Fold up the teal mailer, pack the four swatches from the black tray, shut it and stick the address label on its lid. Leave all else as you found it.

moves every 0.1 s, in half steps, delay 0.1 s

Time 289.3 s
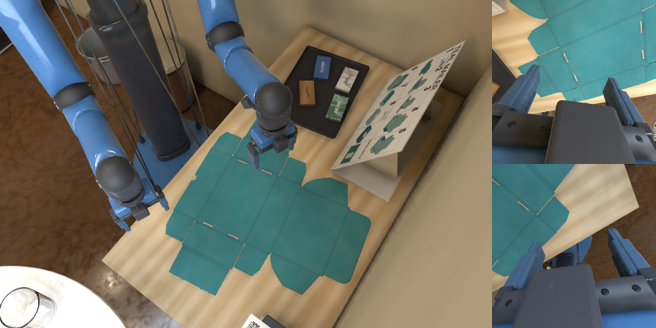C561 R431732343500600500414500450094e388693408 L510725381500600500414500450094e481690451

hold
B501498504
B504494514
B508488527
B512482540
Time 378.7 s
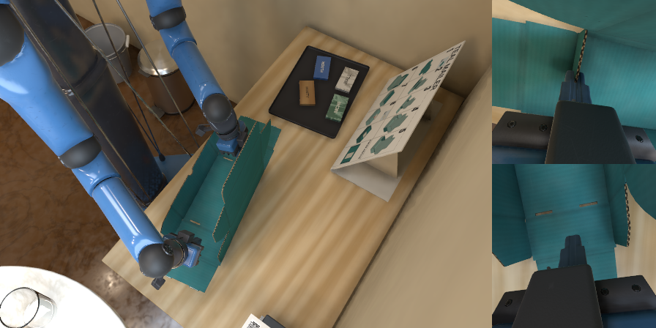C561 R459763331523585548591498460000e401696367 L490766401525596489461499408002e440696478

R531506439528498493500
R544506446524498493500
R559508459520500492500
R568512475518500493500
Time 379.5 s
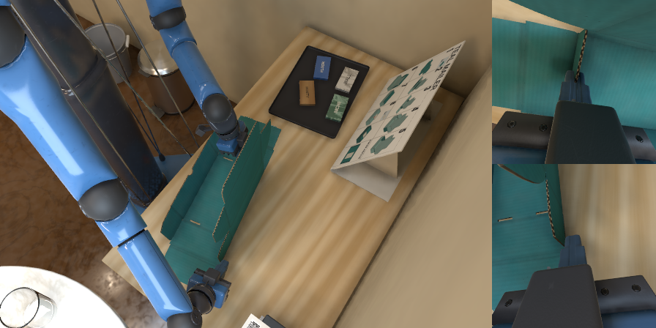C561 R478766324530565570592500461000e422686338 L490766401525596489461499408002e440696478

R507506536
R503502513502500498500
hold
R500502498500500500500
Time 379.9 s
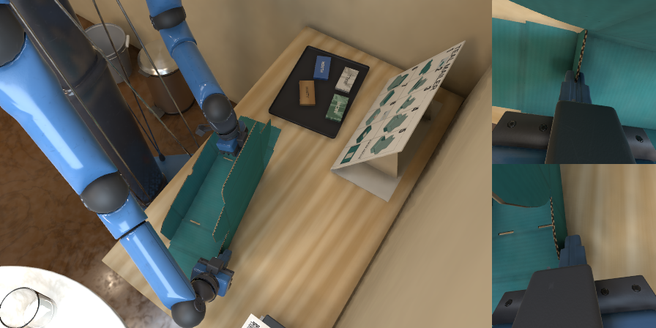C561 R479767328531564571592500460000e421688341 L490766401525596489461499408002e440696478

R500502500
hold
hold
R496500501
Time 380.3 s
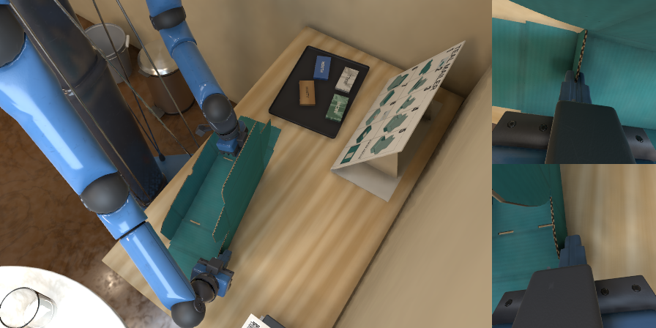C561 R479767328530564570592500460000e420688341 L490766401525596489461499408002e440696478

R489500502
R483500505
R480500508500502500500
R482500511498504498500
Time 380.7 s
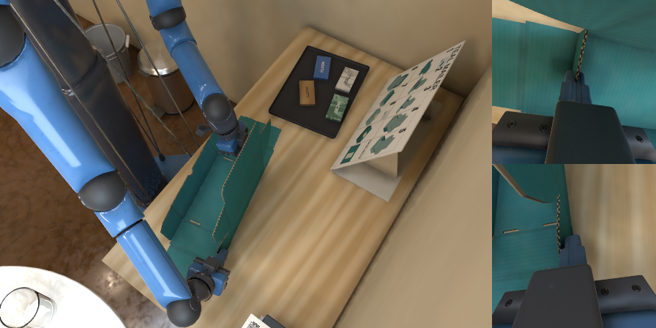C561 R476767329531564570591500460000e417690345 L490766401525596489461499408002e440696478

R481500512499506496500
R478502516495508495500
R478504518491510494500
R481504523487512493500 L499516504
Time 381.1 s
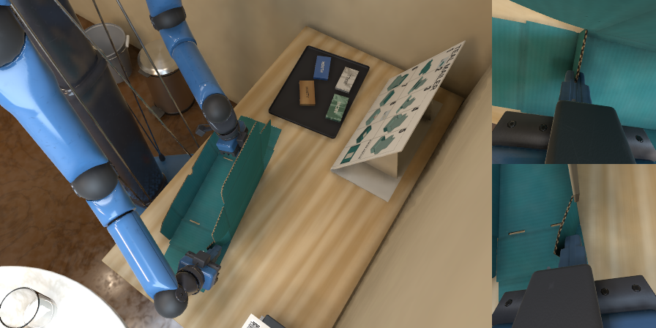C561 R471767333538566565589494454000e409694354 L490766401525596489461499408002e440696478

R485502525485514493500
R488500528481514492500
R492500529479514492500
R496500530477514493500
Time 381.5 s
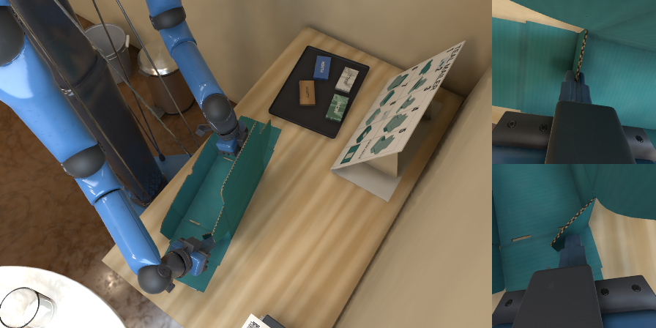C561 R468767338548571551583482446000e398696370 L490766401525596489461499408002e440696478

R500500529475512495500
R503502527474510497500
R505502527476508497500
R503504523486506499500
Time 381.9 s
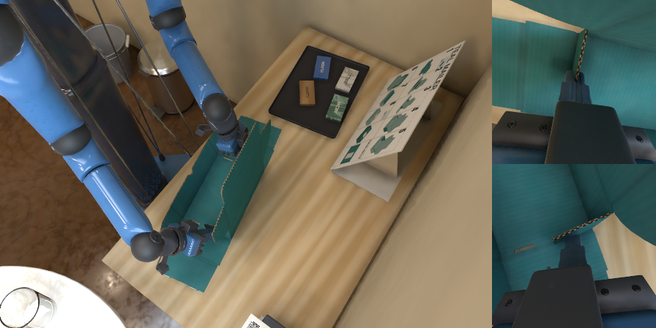C561 R468766344554578531577469445000e388695383 L490766401525596489461499408002e440696478

R503504515496502499500
hold
hold
R498504502506500501500 L500512500503502507500
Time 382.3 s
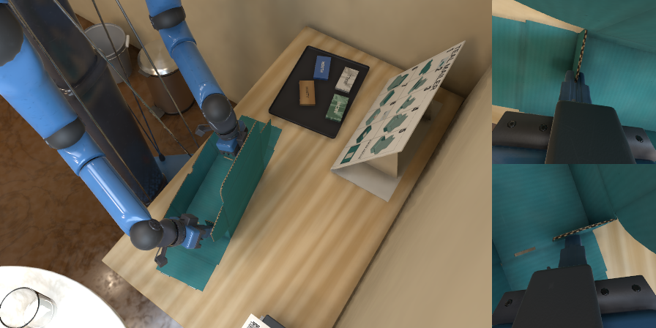C561 R468766345555579529576467444000e386695385 L490766401525596489461499408002e440696478

R492504498510500502500 L500508500506502511500
R495502497508500500500 L500506500507500514500
L500506500509500514500
R502502502498500500500 L500508502
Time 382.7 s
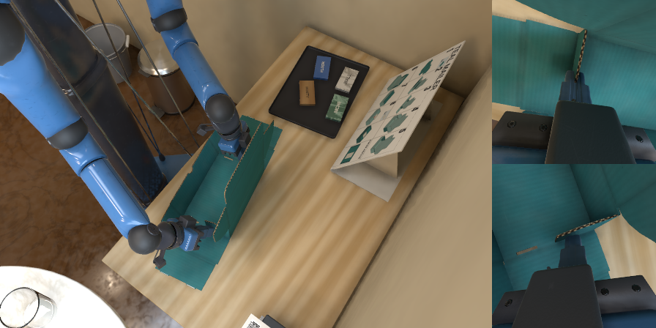C561 R466767345555577533576470442000e387695384 L490765401520598492462500408002e441696475

R505500507492502500500 L497510504505502507500
R507500516484506501500 L497512504
R510500522478506500500
R512500523478506500500
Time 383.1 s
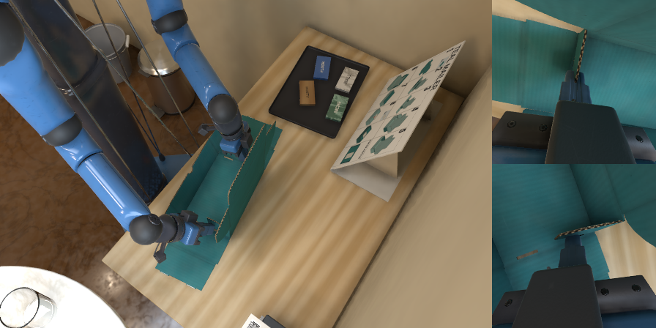C561 R468767348556580522574464444000e381693387 L490765401519598492461500408002e441696475

R512498519478506500500
R515500517478504500500
R515500517480502500500
R517500516482502500500
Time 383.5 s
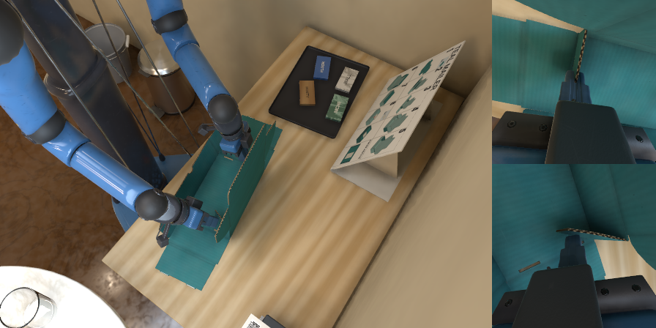C561 R470767352556583506573455448000e372692386 L490765401519598492461500408002e441696475

R520500514482502500500
R522502513483500503500
R523500509485500501500
R522500504487500502500
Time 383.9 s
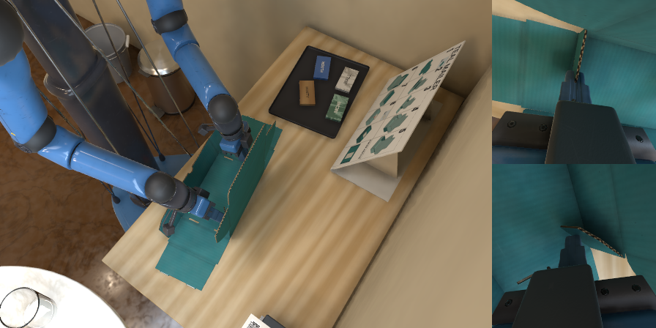C561 R475767355555583495573449454000e370692380 L490765401519598492461500408002e441696475

R520500502489500502500
hold
hold
hold
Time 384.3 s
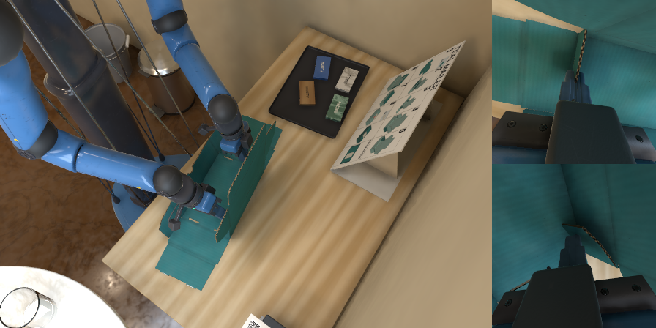C561 R477767355554583491573447457000e372692378 L490765401519598492461500408002e441696475

R508502500498500500500
R516502499494500501500
R518500500
R516500499
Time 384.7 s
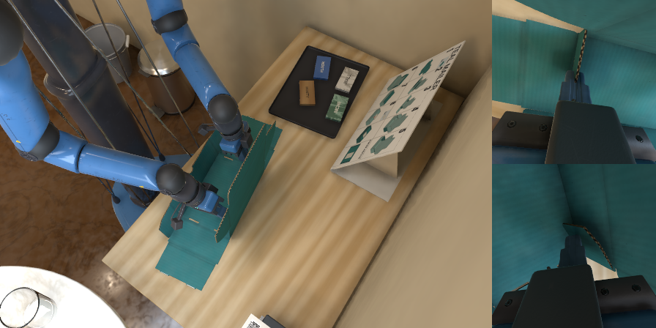C561 R480767355554583488573446458000e373693376 L490765401519598492461500408002e441696475

R513500498
R504500499
R488500500504500499500
R474500499511500498500
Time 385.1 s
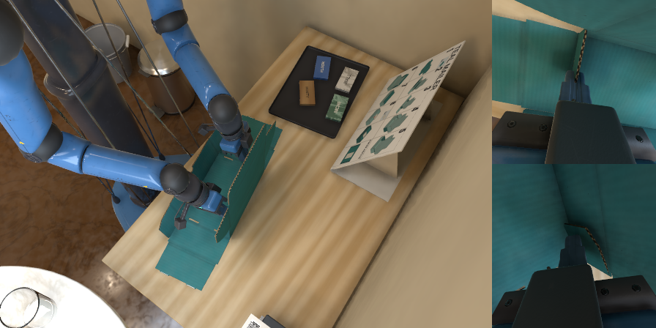C561 R480767355554583489573447458000e374693377 L490765401519598492461500408002e441696475

R468500496515500499500
R469500492515500499500
R476500487515498497500
R478502485519498498500
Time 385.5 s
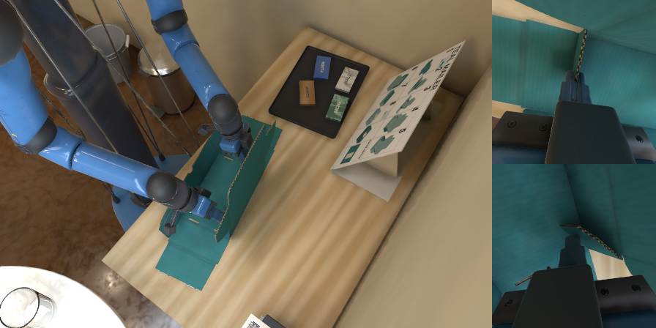C561 R472766353556583501573451451000e371692383 L490765401519598492461500408002e441696475

R481502484520498500500
R483502482518498500500
R481502482513498505500
R479502482505496513500
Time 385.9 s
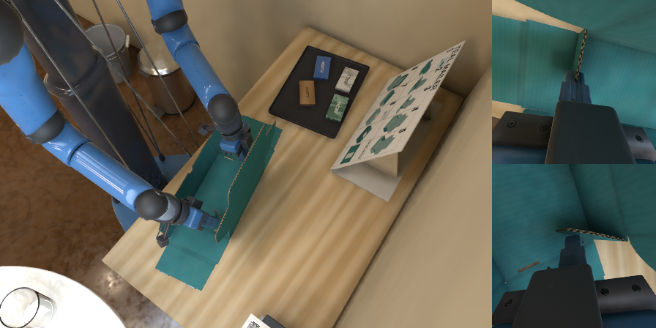C561 R469767350555583511574458447000e375692388 L490765401519598492461500408002e441696475

R478498477498494520500 L498512502
R477496475495494524500
R472498476495494525500 L498512502505500503500
R466500475495494525500
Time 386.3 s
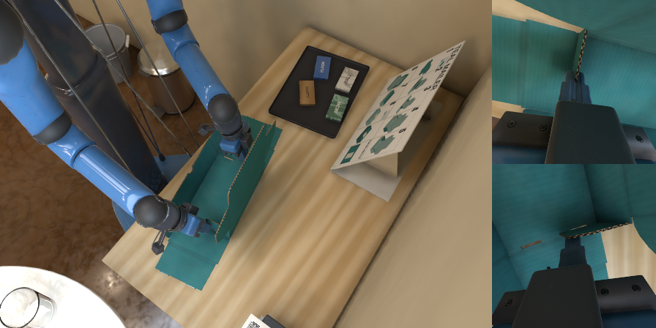C561 R463766345540591511582470452000e379693386 L490765401519598492462500408002e441696475

R462500474489496524500
R460502476483498521500
R454502474483498521500
R449502471482498521500
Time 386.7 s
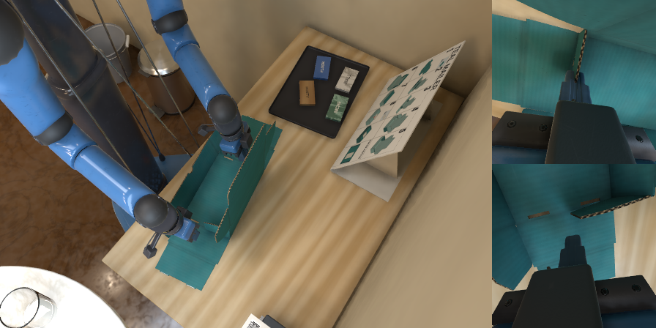C561 R453766340524597502587479456000e378693387 L490765401519598493462500407002e441696475

R448504473482500519500
R448504475482500517500
R445504481484500517500
R441504488485500515500
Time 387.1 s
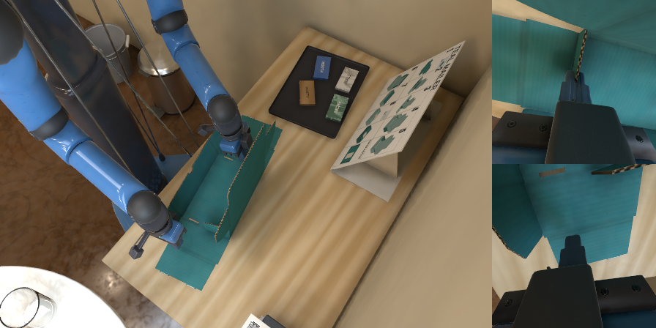C561 R441767335511599490590486459000e375691390 L490765401519598493462500407002e441696475

R440504502488500510500
R439506518490500508500
R453506531493500505500
R470506539
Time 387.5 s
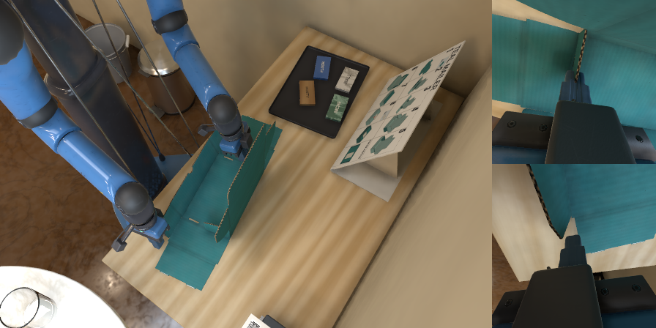C561 R429768338506598482591488460000e367687397 L490765401519598493462500407002e441696475

R483504542500500498500
R496502540
R509502537502500498500
R521502529
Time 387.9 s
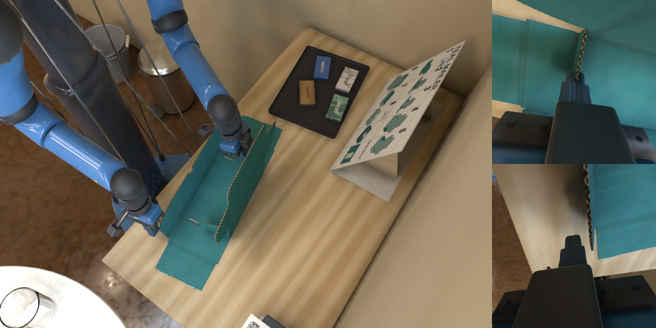C561 R427768347507598482591486460000e358684394 L490765401519598493462501407002e441696475

R528502514502500498500
R531502498
R531500490502500498500
R531500486504500499500
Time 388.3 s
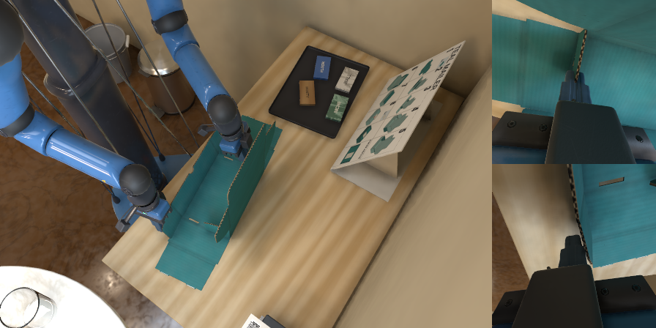C561 R433768348508598483590486460000e359686389 L490765401519598493462501407002e441696475

R529500488
R524500491504500499500
R524500493
R525500497504500499500
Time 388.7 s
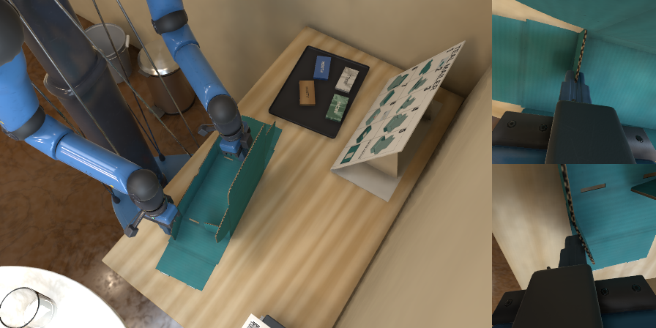C561 R439768346509599486590486459000e365689387 L490765401519598493462500407002e441696475

R527500499505500497500 L498512502
R525500499505500497500
R516500499
L498512502
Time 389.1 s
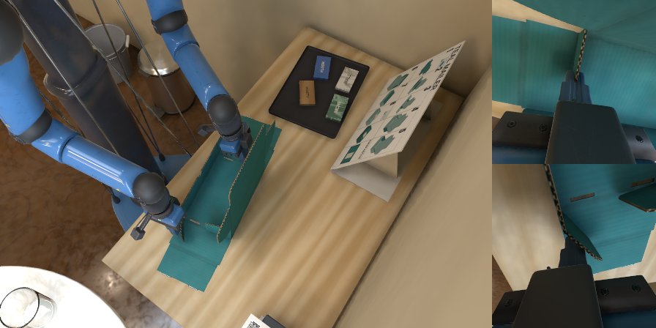C561 R443768346510599489590486459000e368690386 L490765401520598492463500407002e441696475

hold
hold
R507512487507498487500
R511522476511496478500
R516518481509498484500
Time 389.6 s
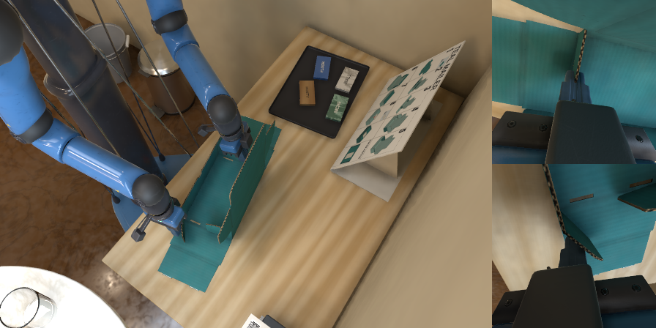C561 R443770344516598492590482459000e370690390 L490765401520598492462500407002e441696475

R522506494506500491500
R526500501505500495500
R527500506505500497500
R528500512508500502500
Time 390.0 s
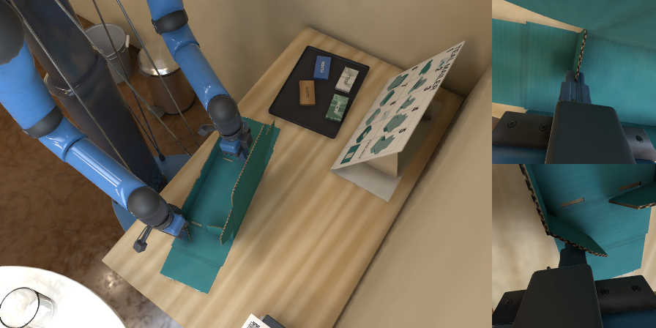C561 R448771343523597497589478459000e373691389 L490765401520598492462500407002e441696475

R527500516509500506500
R525498519511500506500
R521498525511498506500
R519500526509498508500
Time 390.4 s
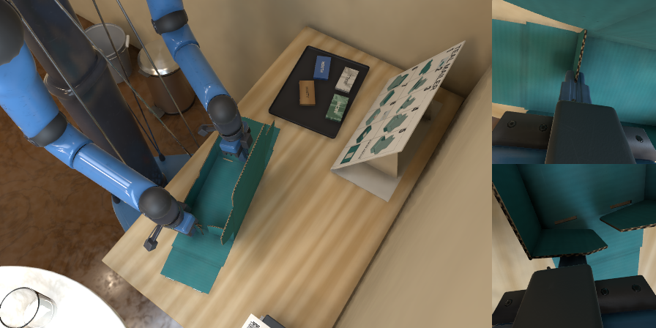C561 R454771347519598504589484458000e377693384 L490765401520598492462500407002e441696475

R518502524506500509500
R514502523504500511500
R509502526503498513500
R506502530503498513500
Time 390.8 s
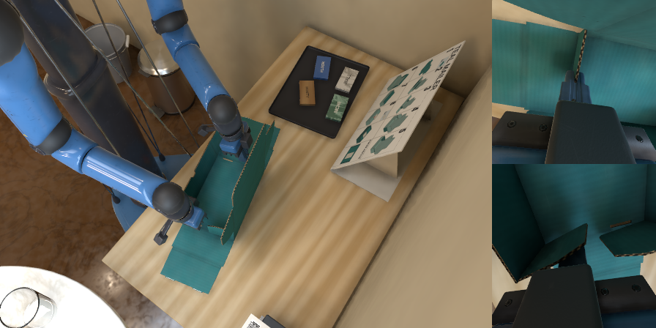C561 R457771353511599508591493458000e380694379 L490765401520598493462500407002e441696475

R504502529502498513500
R502500529502498511500
R498500528504500511500
R495500525504500511500
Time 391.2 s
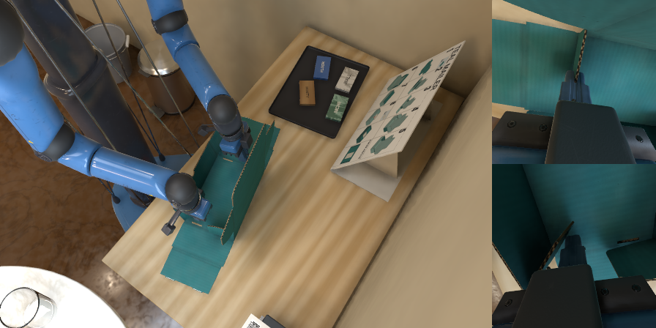C561 R457771359502600509591502459000e382695376 L490765401520598493462500407002e441696475

R494500521502498509500
R495500513
R499500504502500502500
hold
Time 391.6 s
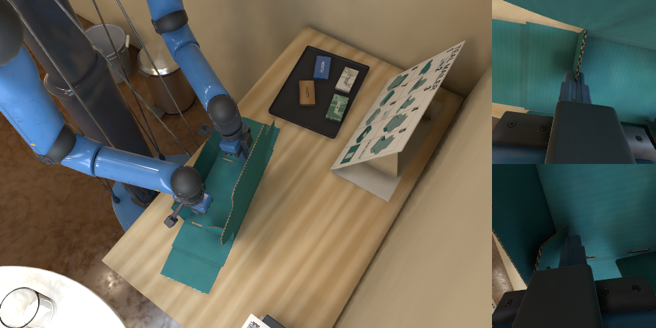C561 R456771363497599510591507460000e382695375 L490765401520598493462500407002e441696475

hold
R500500498500500500500
hold
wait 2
R506502483499500494500
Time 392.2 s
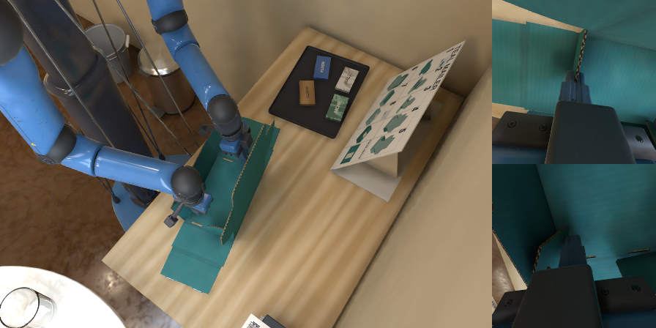C561 R456771363497599510591507460000e382695375 L490765401520598493462500407002e441696475

R511502467498502487500
R508502459497502485500 L500512502
R501502455497502483500
R495502456498502481500
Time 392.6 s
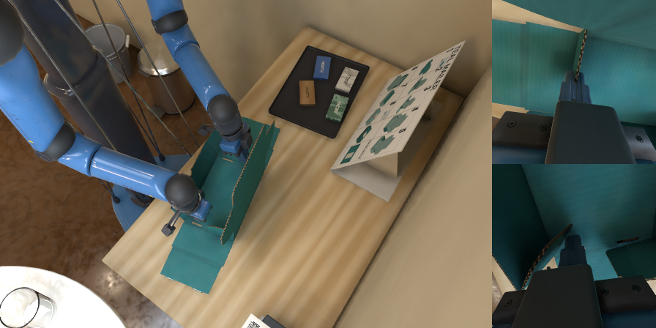C561 R457771355508599509591497459000e381694378 L490765401519598493462500407002e441696475

R492500458497502483500 L498512502503502505500
R498494461500508492500
R506488460502514500500
R510486459503518505500 L498512502503502507500
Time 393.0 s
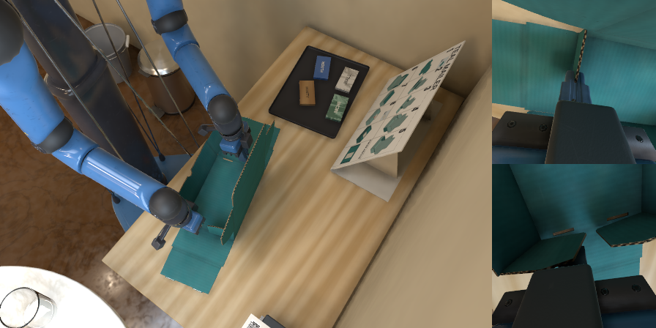C561 R457770346516598508588490453000e381694381 L490765401519598492462500408002e441696475

R506486458505520507500
R506486460505522507500
R506486462505524507500 L498512502501502506500
R503488464505526507500
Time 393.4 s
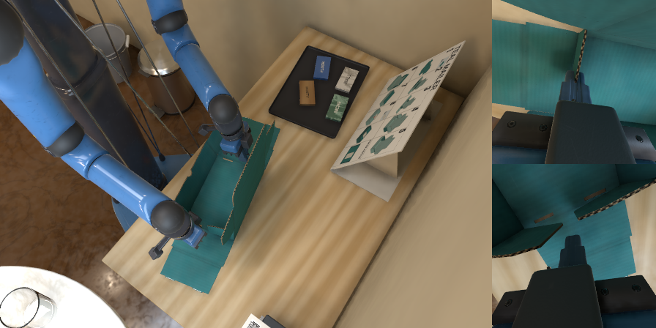C561 R458767338512599510579496439000e388695379 L491765401519598492461500408002e441696475

R501488464507526507500
R501486465506528509500 L500512502499500506500
R503484466504530509500
R500484467504532509500 L499512504499502506500
